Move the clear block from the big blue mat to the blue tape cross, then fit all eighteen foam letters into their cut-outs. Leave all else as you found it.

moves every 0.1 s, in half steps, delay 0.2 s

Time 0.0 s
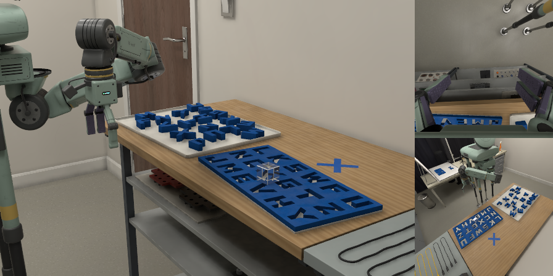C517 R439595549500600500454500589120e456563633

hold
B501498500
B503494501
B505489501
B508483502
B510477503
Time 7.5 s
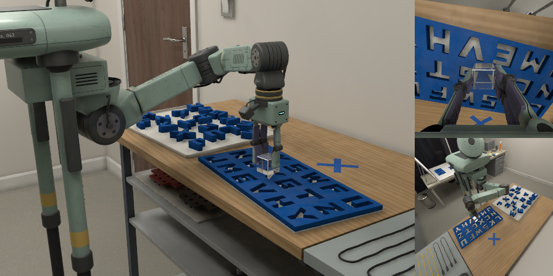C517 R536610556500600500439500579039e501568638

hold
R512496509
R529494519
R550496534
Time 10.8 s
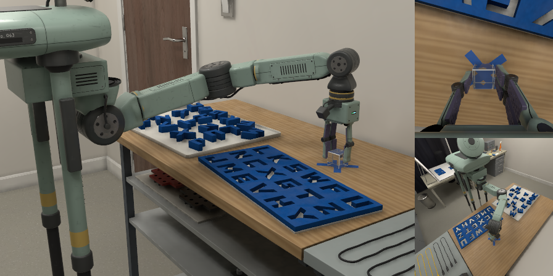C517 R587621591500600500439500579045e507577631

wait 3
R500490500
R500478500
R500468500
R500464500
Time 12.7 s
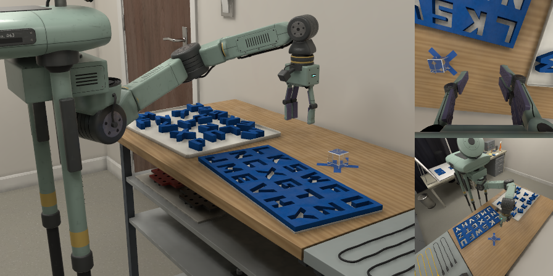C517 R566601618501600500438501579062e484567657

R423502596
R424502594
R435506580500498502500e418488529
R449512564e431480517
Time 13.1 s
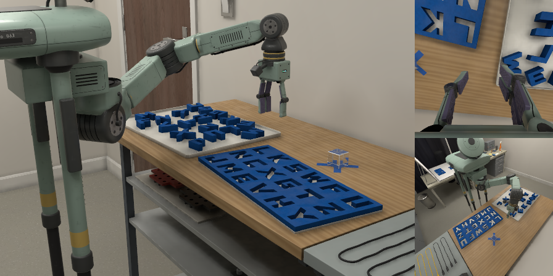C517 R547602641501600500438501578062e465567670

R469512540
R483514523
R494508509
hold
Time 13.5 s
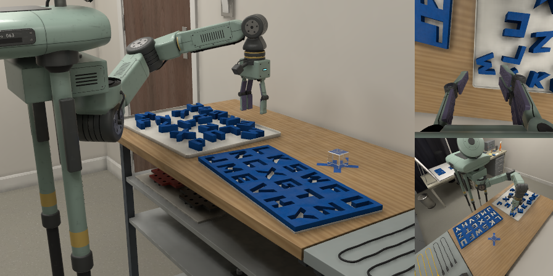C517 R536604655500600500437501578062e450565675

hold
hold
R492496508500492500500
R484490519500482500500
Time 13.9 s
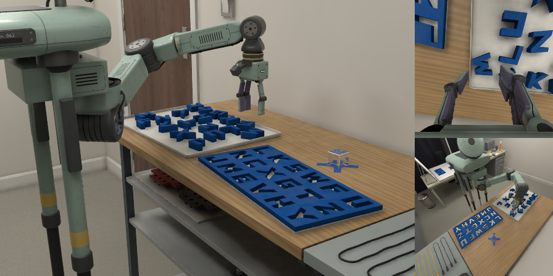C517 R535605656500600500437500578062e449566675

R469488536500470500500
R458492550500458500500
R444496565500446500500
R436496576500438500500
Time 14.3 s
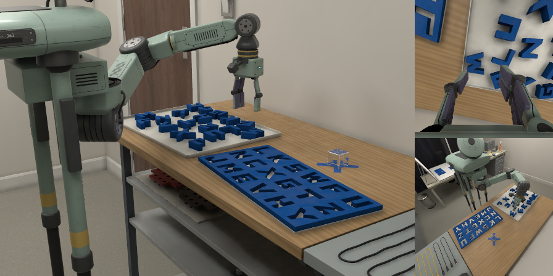C517 R530603662500600500425500566062e445565676

R434498577500436500500
R431500579500436502500
R431500579500436502500
R433502579502434500500
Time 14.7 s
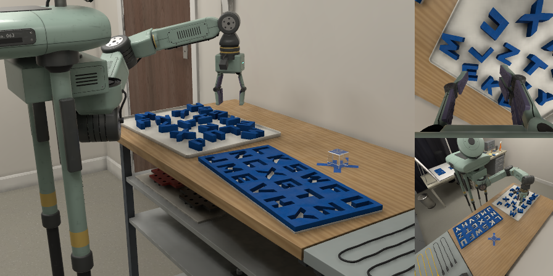C517 R517602678501600500403501526062e430564677

R433514579502434500500
R438526574500438500500
R452538557500446500500e462504496
R467544538500456502500
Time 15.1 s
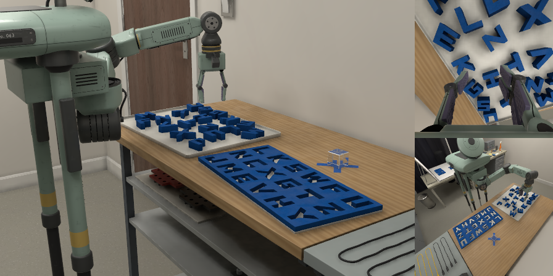C517 R502604694500600500402500478062e417563676

R484534517500472500500
R494524507502484500500
R500512502502492500500
hold
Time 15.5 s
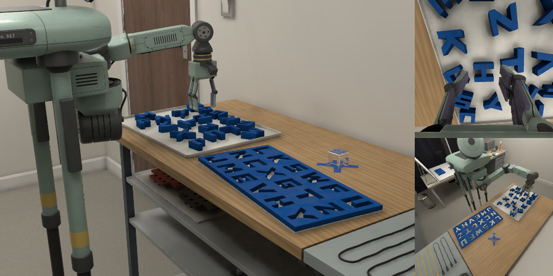C517 R496612702500600499413500451062e411565676

hold
hold
R500500500500500500496
hold
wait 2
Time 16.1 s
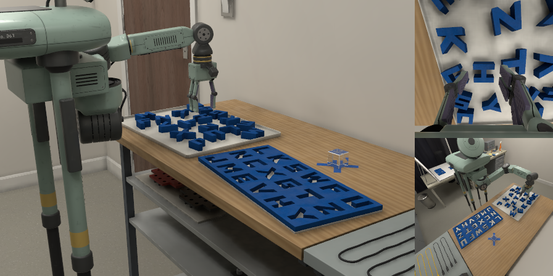C517 R496613702500600500414500449062e410565676

R494510507
R487528522
R487538524
R493536513
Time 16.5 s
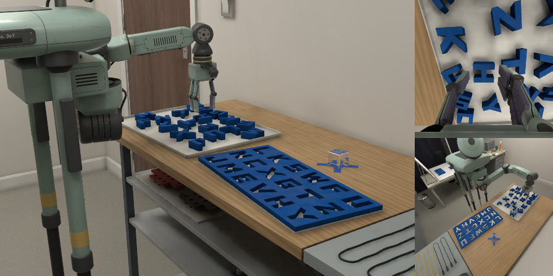C517 R496614702500600500414500449058e410566676

R497524503
R500510500
hold
hold
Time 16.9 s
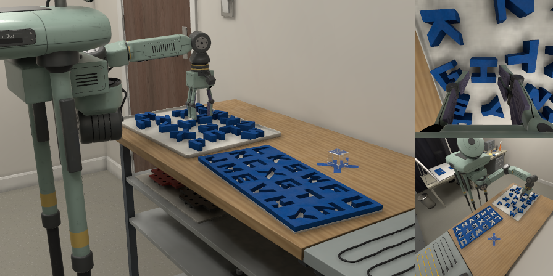C517 R494621706500600500414500449058e409569677

R500500498500500500480
hold
R500500500
hold
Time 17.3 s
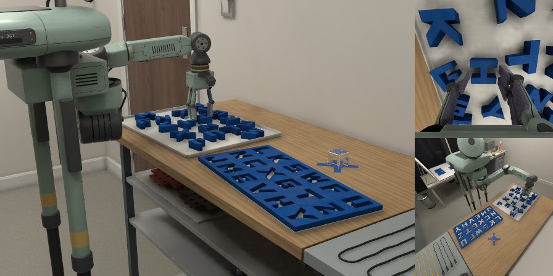C517 R494621705500600500414500449057e409569677

hold
hold
hold
hold
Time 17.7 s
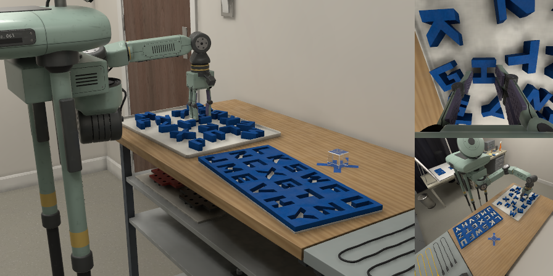C517 R494621705500600500414500449043e409569677

R500500500
R500496500
R500486500
R500472500
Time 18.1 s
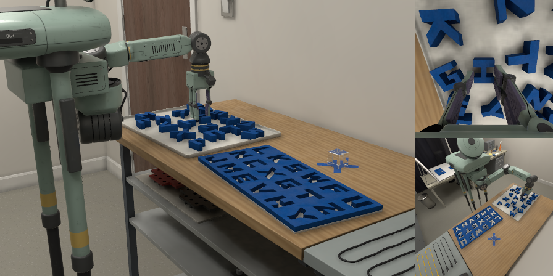C517 R494621705500600500414500449040e409569677

R500466500
R500470500
R500480500
R500490500
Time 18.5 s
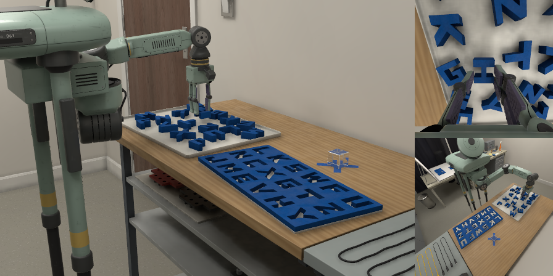C517 R494615705500600500414500449040e409567676

hold
hold
hold
R503494488
R507488471502500500500
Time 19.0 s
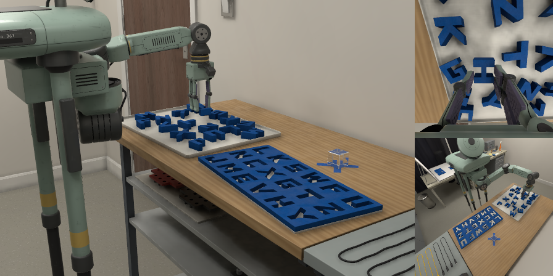C517 R494613705500600500414500449040e410566676

R514486446
R519488424502502502500
R524492401502502502500
R528498383502502500500
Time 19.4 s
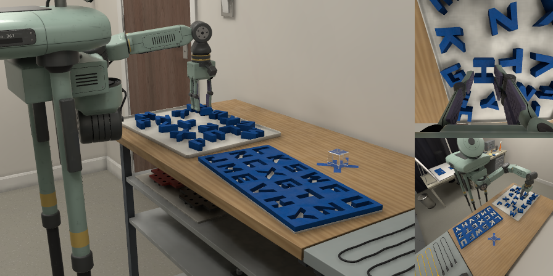C517 R495611699500600501414500449040e409564675

R531500378502502500500
R532500376e535502508
R531500378500502502500e547506510
R531500380500504502500
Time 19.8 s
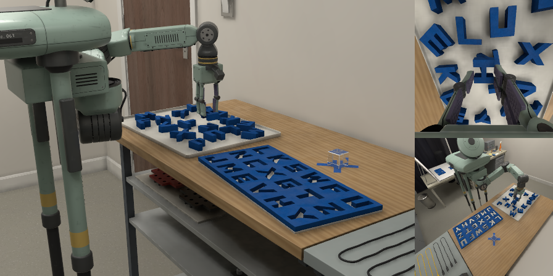C517 R501610676499600503413501451040e412559674

R531500378e566502507
R532500374500502500500e579506505
R531500378500502500500e583492494
R529500377502502500500e592494490
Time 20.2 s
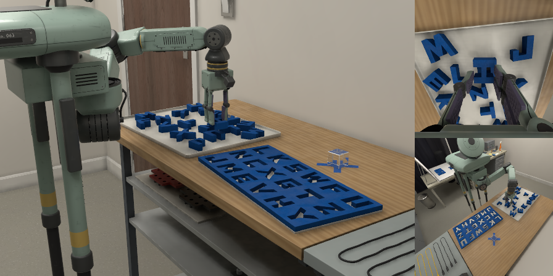C517 R508610649498600504412500452040e424559675

R531498378e603502486
R532500376500502500500e610500477
R531500378500502502500e618508469
R532500376500502502500e616500456
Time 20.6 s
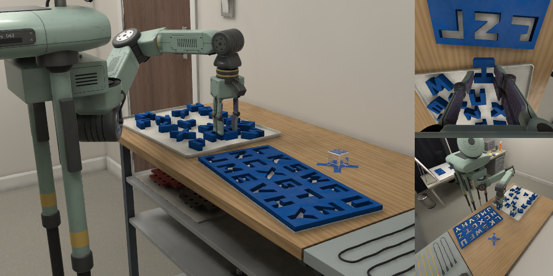C517 R514610623498600506411501453040e444558673

R531502378500502500500e605486441
R530500375500504500500e613504435
R529500377e608510428
R531500380500502500500e596498417
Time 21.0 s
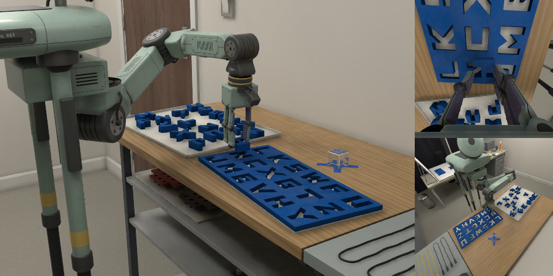C517 R521610597496600507411500455040e468557664

R531500378502502500500
R532500376e588506399
R531500378500502500500e582522399
R531500380500502500500e569516392
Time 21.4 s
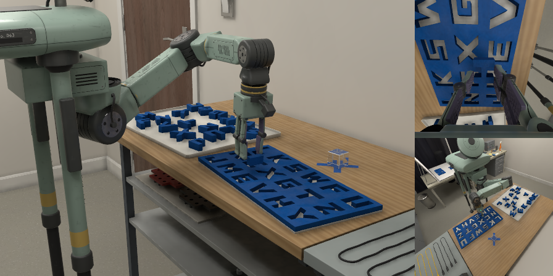C517 R527610570495599509410500456040e490557645

R531502378502502498500
R530506382502502498500
R527512399
R520518427500502500500
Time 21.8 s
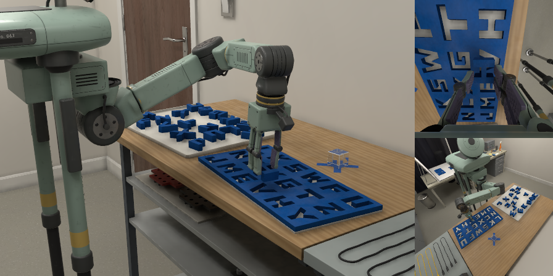C517 R533610547494599510410499457040e505560622

R513522458
R507524485
hold
R501504504
